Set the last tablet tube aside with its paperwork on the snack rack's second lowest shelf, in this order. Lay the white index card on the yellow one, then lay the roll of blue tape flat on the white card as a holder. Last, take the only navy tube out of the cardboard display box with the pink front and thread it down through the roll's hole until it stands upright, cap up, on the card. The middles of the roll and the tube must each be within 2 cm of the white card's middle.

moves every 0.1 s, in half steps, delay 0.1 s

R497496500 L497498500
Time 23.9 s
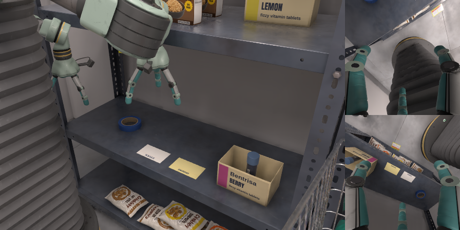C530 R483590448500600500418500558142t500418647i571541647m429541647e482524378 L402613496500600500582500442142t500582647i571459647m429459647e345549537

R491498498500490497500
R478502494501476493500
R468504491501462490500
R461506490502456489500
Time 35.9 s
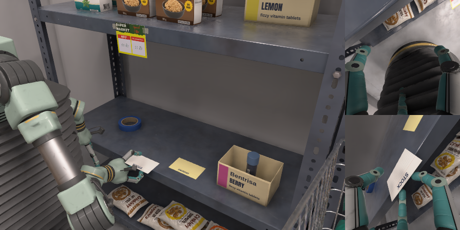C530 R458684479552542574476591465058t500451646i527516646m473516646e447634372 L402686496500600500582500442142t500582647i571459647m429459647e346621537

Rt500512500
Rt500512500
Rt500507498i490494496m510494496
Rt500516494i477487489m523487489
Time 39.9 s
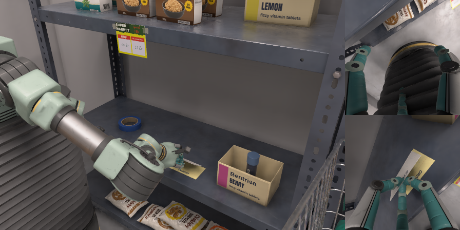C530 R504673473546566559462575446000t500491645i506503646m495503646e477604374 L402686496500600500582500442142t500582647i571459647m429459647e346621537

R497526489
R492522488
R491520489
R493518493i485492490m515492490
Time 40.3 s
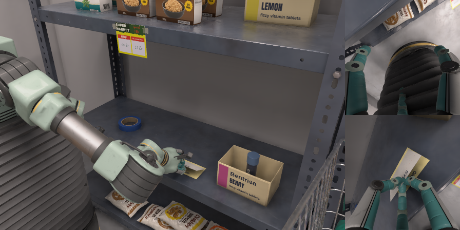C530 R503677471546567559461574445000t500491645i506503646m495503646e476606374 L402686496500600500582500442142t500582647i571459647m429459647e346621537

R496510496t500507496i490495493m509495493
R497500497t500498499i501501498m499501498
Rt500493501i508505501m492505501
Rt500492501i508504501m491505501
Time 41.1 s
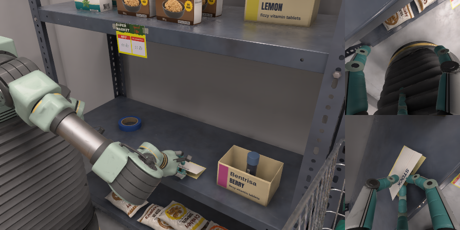C530 R503679471546567559461574445018t500482647i514509647m485509646e475606374 L402686496500600500582500442142t500582647i571459647m429459647e346621537

R485492481t500496500i504502500m496502500
R457486446
R436470449496498502500t500493500i507504500m493503501
R430444491490494505500t500494500i506503500m494503501
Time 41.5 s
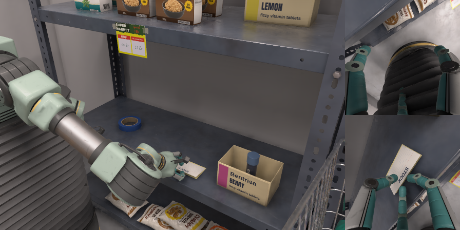C530 R498677465545567558461574445027t500478647i519511647m481511647e474603369 L402686496500600500582500442142t500582647i571459647m429459647e346621537

R434430554484492509500t500494500i506503500m494503500
R436434593477488511500t500495500i505503500m495503500
R429454610474486514500t500495500i505503500m495503500
R425470618471484514500
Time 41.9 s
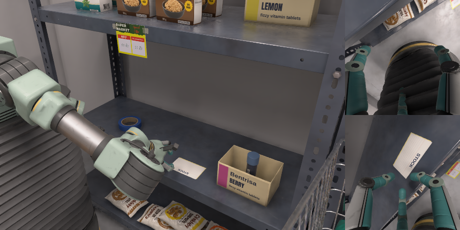C530 R487668475539576553461565435042t500471647i525514647m475514647e478605378 L402686496500600500582500442142t500582647i571459647m429459647e346621537

R422484621473484516500t500496500i503502500m497502500
R422492621473484516500
R421496619474484514500t500497500i503502500m497502500
R421496619474486514500e482546668
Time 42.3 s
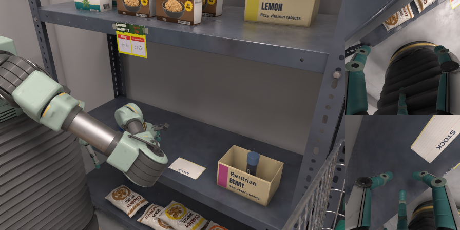C530 R474667495528586543462551423050t500467647i528516647m472516647e478615402 L402686496500600500582500442142t500582647i571459647m429459647e346621537

R418496622474486514500t500497500i503502500m497502500
R417494624474486514500
R418494622474486514500t500497500i503502500m497502500
R419496621474486514500
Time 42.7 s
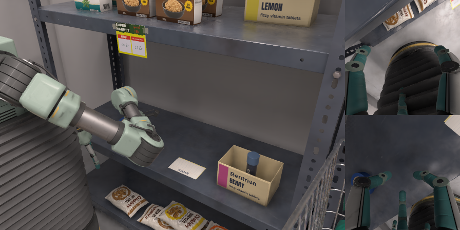C530 R461667514517593532465536414057t500464647i531518647m469518647e473619430 L402686496500600500582500442142t500582647i571459647m429459647e346621537

R421498619474486514500t500497500i503501500m497502500
R419500621474486514500e429480661
R423498616475486513500t500496500i503501500m497501500
R430498606477488511500
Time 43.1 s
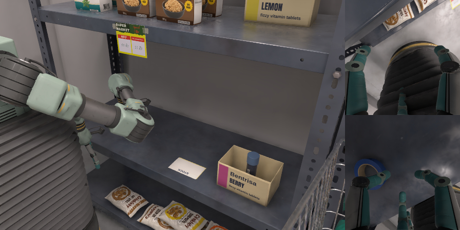C530 R447668533508598518470519407063t500460647i534519647m466520647e463616456 L402686496500600500582500442142t500582647i571459647m429459647e346621537

R443496586482490508500
R460496560486492506500
R475496534
R488496516
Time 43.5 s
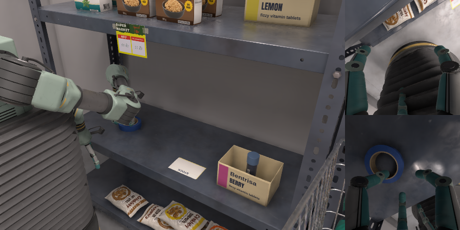C530 R439668545503600508474509404066t500459647i536520647m465520647e453611471 L402686496500600500582500442142t500582647i571459647m429459647e346621537

hold
hold
R499498499
hold
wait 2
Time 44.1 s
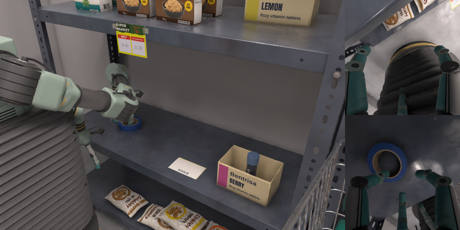C530 R439668546503600509474509404066t500459647i536520647m464520647e452611472 L402686496500600500582500442142t500582647i571459647m429459647e346621537

hold
R501498499
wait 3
R502528504
R503558508t500504500i497499500m503499500
R502568507t500505499i494497499m506497499
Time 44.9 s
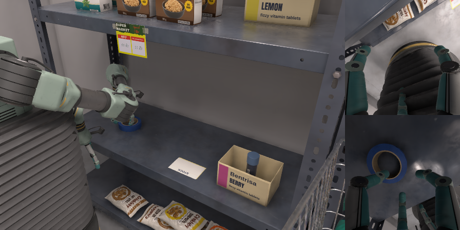C530 R439671547502600508474509404065t500459647i535520647m465520647e451612472 L402686496500600500582500442142t500582647i571459647m429459647e346621537

R503552503t500504500i497498500m504498500
R500528500t500510500i491495500m509495500
Rt500512500i490494500m510494500
R499504499t500513500i489494500m511494500
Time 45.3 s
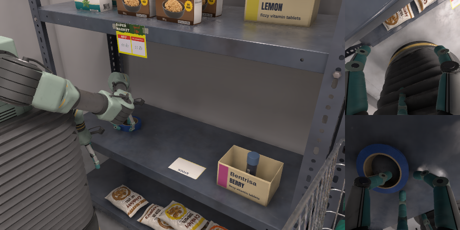C530 R439679547502600508474509404045t500470647i527515647m474515647e448615473 L402686496500600500582500442142t500582647i571459647m429459647e346621537

R500502497t500513500i489494500m511494500
Rt500512500i489494500m511494500
R499502499
Rt500503497i495497496m506496496
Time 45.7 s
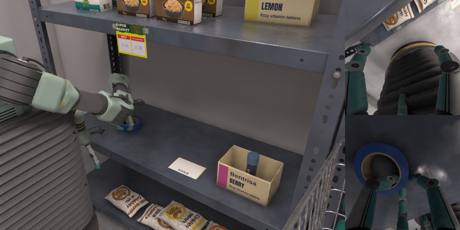C530 R440679547503600509474509404020t500483648i516510648m485510648e448615472 L402686496500600500582500442142t500582647i571459647m429459647e346621537

R499496499t500508494i489493492m511492492
R499470499t500514491i483489488m516488488
R499442499i486490491m512490491
R500430500t500516492i488489492m509490494
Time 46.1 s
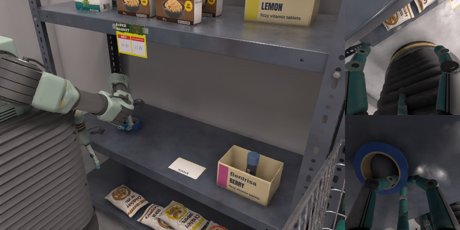C530 R439677547503600509474509404013t500482646i510509644m492508643e449614472 L402686496500600500582500442142t500582647i571459647m429459647e346621537

R499438499t500517492i491488493m506490495
R500460497i493489495m504489496
Ri494488495
Rm503488496
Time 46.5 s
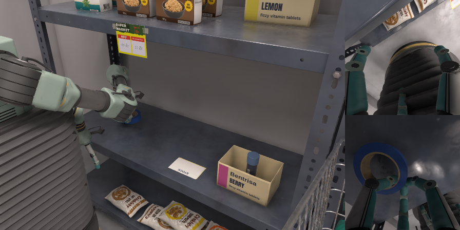C530 R439669547503600509474509404011t500482646i509508643m493508643e451611473 L402686496500600500582500442142t500582647i571459647m429459647e346621537

hold
Rt500516492i495487494m503487496
hold
R513496479500506500500t500517491i496487494m502487496
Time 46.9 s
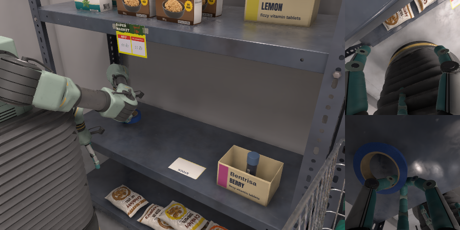C530 R439669547503600508474509404011t500481646i509507643m493507643e451611473 L402686496500600500582500442142t500582647i571459647m429459647e346621537

R538496443500516500500
R564498407500526500500i496487495m501487496
R577500386500530500500
R584500382500532500500t500518491i497487495m500487497e574520387
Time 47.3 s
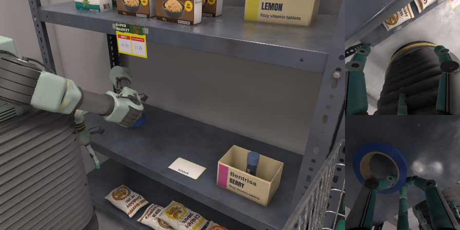C530 R448669536504600508463509407011t500481646i509506644m492507643e461614462 L402686496500600500582500442142t500582647i571459647m429459647e346621537

R586500379500532500500
R589498379500532500500t500519490i498487495m499488497
R589496379501532499500
R585496380500532500500
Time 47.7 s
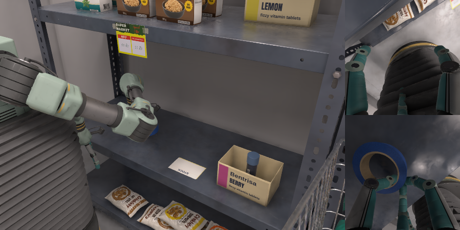C530 R462669516505600508447509415011t500481646i509506644m492506644e472615442 L402686496500600500582500442142t500582647i571459647m429459647e346621537

R584494382500532500500
R584494385499532499500
R585496386499532499500
R584498387500532497500e525480391
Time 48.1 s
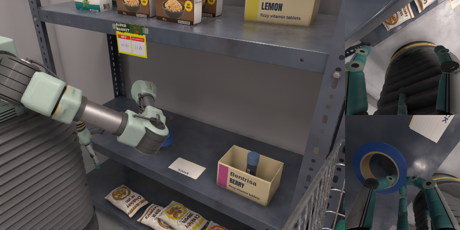C530 R477669497507600507433510426011t500481646i509506644m492506644e480612423 L402686496500600500582500442142t500582647i571459647m429459647e346621537

R582500386501532499500
R582500383501530499500
R584500385500530500500
R575516401499526499500
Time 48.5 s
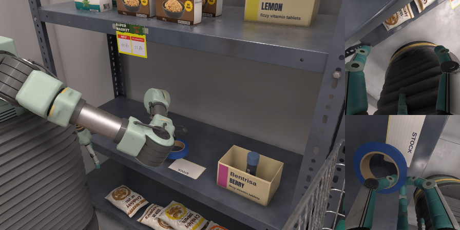C530 R491670479508599506421510439011t500481646i509506644m492506644e484607405 L402686496500600500582500442142t500582647i571459647m429459647e346621537

R552542429499520499500
R529558459
R510550482t500520489i499488496m499488497
R502530494t500510495i498495498m501496499
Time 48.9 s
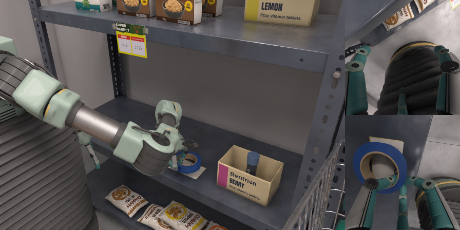C530 R498678469509600504416510446011t500481646i509506644m492506644e483607398 L402686496500600500582500442142t500582647i571459647m429459647e346621537

Rt500499500i499500500m500499500
Rt500498500i501501500m499501500
Rt500498500i503501500m497501500
R499496499t500497500i504501500m496502500
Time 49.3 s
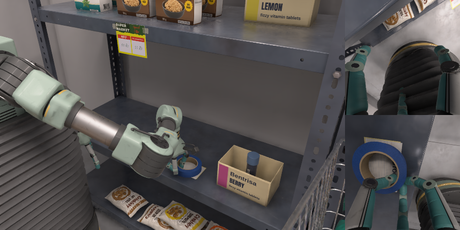C530 R498679469509599505416510446015t500478647i510507644m491507644e482608398 L402686496500600500582500442142t500582647i571459647m429459647e346621537

Rt500493500i510504501m489505501
Rt500485500i517509502m482510502
Rt500486500i519511503m480510503
Ri514508502
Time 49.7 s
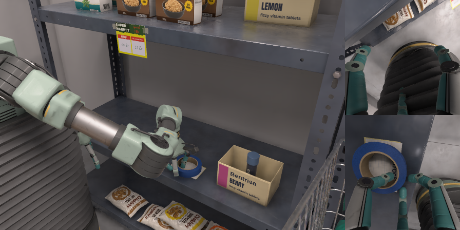C530 R498679469509599505416510446047t500465647i525515646m475516646e482608398 L402686496500600500582500442142t500582647i571459647m429459647e346621537

Ri508505501m492504501
Ri504502500
Rm498501500
R497496500
hold
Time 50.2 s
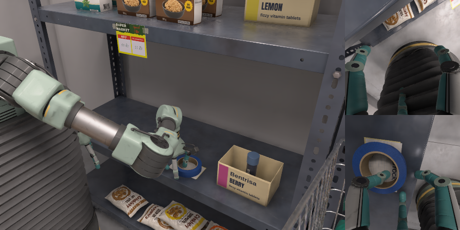C530 R498679469509599505416510446062t500461647i534520647m467519647e482608398 L402686496500600500582500442142t500582647i571459647m429459647e346621537

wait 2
R500458500504504490500t500498500i502501500m498501500
R503420497509506481500t500497500i503501500m497501500
R514394491512510471500
R524396482515512465500t500498500i502501500m498501500e511458454
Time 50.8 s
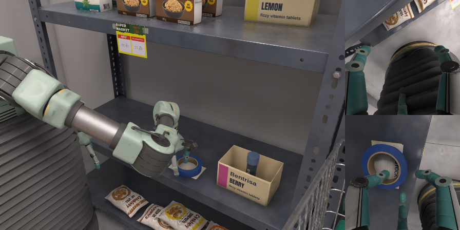C530 R499670469517598508416519449066t500459647i536520647m464520647e484604395 L402686496500600500582500442142t500582647i571459647m429459647e346621537

R534406474516514461500
R539416471515514459500t500498500i501501500m499501500
R543424466516514458500t500499500m499501500
R550432464515514459500
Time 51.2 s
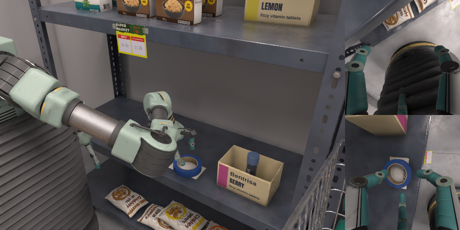C530 R506656465539591514419542458069t500457647i537521647m463521647e485597386 L402686496500600500582500442142t500582647i571459647m429459647e346621537

R557442460516514458500
R563452457516512458500t500499500
R571466453516512458500
R578476449516512458500
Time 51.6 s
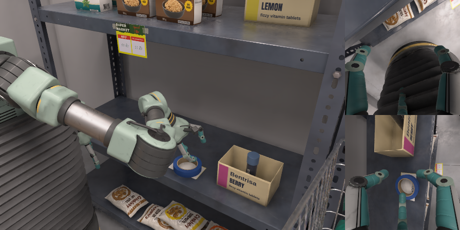C530 R517647458560578518429563469070t500457647i537521647m463521647e484591378 L402686496500600500582500442142t500582647i571459647m429459647e346621537

R587484444516514458500
R590488441516514458500
R590488441516512458500
R589488442516512461500
